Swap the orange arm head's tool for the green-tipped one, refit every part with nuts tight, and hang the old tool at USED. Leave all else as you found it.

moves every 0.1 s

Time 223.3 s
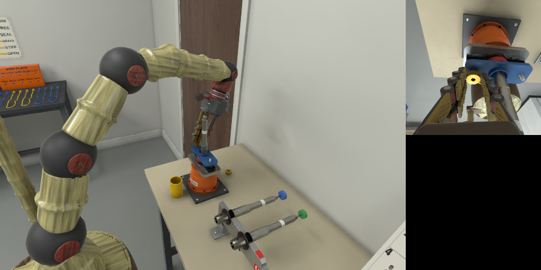C531 R499623448468591475563501422026e452539387

R497498501500449500500
R496498500501448500500
R496498499501449500500
R496498499500449500500
R496498498500449501500
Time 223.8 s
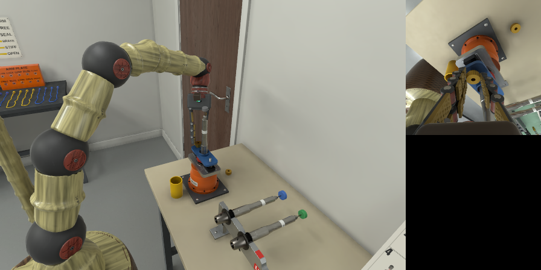C531 R497623448498592461600500494026e442536390

R497498497500449501500
R497498497500449501500
R497498496499449501500
R498498496499449501500
R498498495499449500500
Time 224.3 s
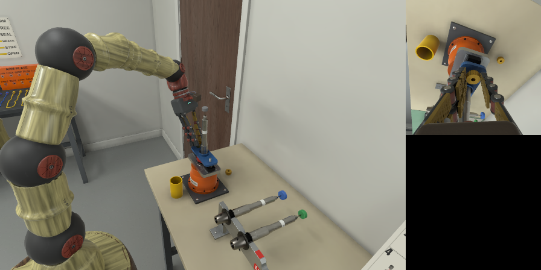C531 R495623447533592479558498582025e428528375

R499498495498449500500
R499498495498449500500
R500498494498450500500
R501499494499452500500
R501498495498460500500
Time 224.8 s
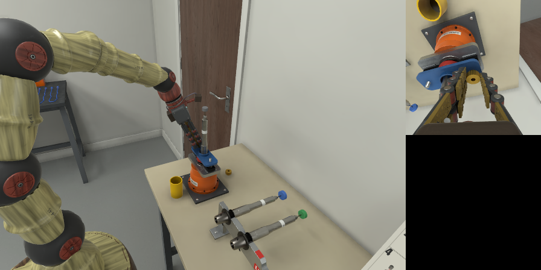C531 R495622446539591514472497596025e418522355

R501498496498470499500
R501498497498483499500
R500498497499494499500
hold
hold
R500498498499501500514
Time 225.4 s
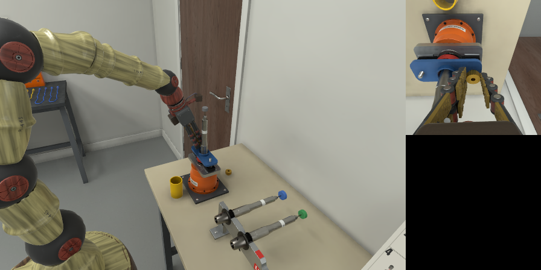C531 R496622445536591521452499588025e416522350

R500499498499502500508
hold
R500499498500505500500
R500498499500513500500
R499498501500522500500
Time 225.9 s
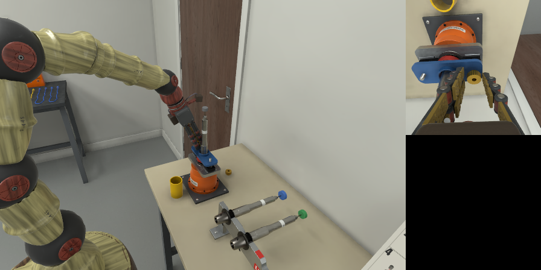C531 R496622445537591518460499592034e417522351

R498499503499534500500
R499499503499544500500
R500498504500550500500
R501498503500552500500
R502498501500552500500
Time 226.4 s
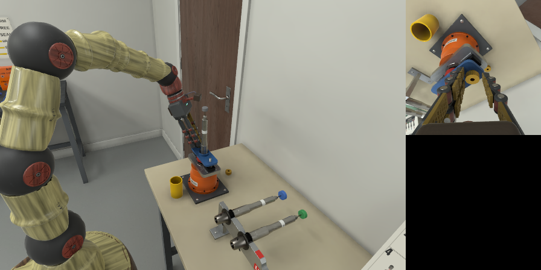C531 R495622447538592487534499594034e424525368

R502499501500552500500
R502499501500552500500
R502499500500552500500
R503499499500552500500
R504498499500552501500
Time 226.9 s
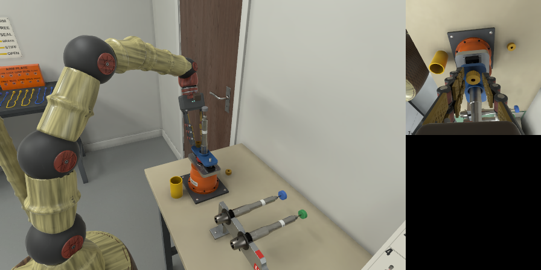C531 R496623449513592462595499530034e436533386

R504499498500552501500
R504499498500552501500
R503499497501552500500
R502498496501552500500
R502498495501552500500
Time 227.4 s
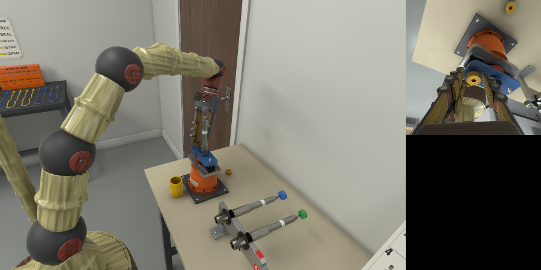C531 R498623448477592468582500442034e449539390

R502498495500551501500
R502498495500542501500
R502498496500532500500
R500498498501518500500
hold
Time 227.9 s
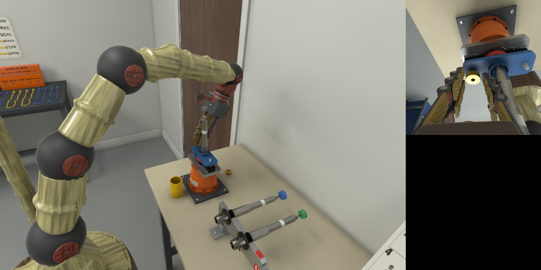C531 R499622447461591489529501404034e452537383

hold
hold
R500498498500500500482
R500498497500499500500
R500498498500498500500
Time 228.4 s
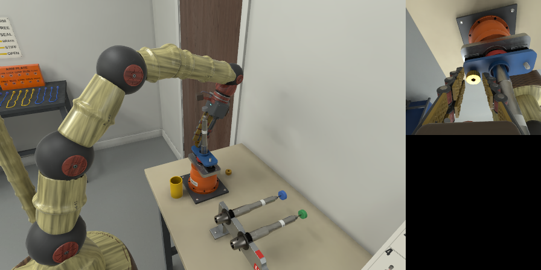C531 R499622447461591490529501404033e452537382

R500498499500496500500
R499498500500488500500
R499498499500478500500
R498498500500465499500
R498498500500455499500
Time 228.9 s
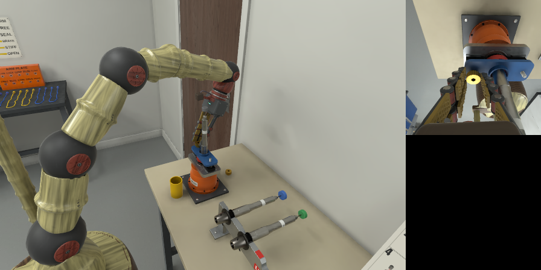C531 R499622448466592478556501417026e452539387

R497498500500449500500
R497499500500449500500
R497499499500449500500
R497499498500449500500
R497499497500449501500
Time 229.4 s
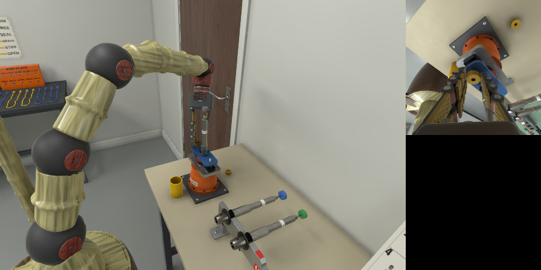C531 R497622449498592461600500494026e442537390

R497499497499449501500
R497499496499448501500
R498499496499448501500
R499499495499449501500
R499499495499449501500
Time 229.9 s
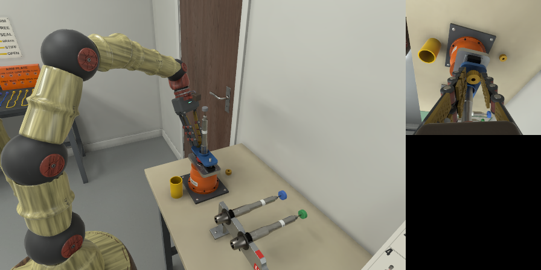C531 R495622448531592475565499576026e428528376

R500499494499449500500
R500499494499449500500
R501499494498450500500
R501499495498453500500
R502499495498461500500
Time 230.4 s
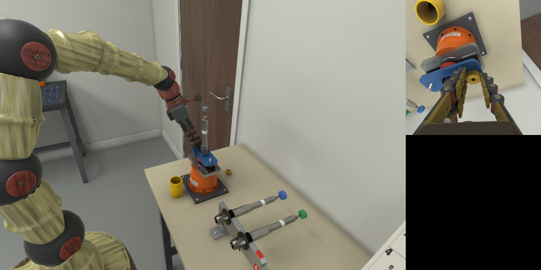C531 R495622446539591510480498598026e418523355

R502499496499470499500
R502499497499483499500
R501499498499494499500
R501499498
hold
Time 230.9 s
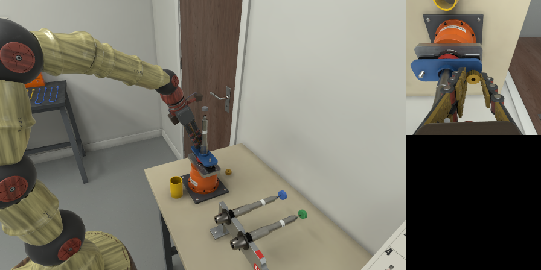C531 R495622445535591520452499588026e416522350

R501499498500501499515
R501499498500501499507
R501499498499502500500
R501499498499503500500
R501499498500504500500
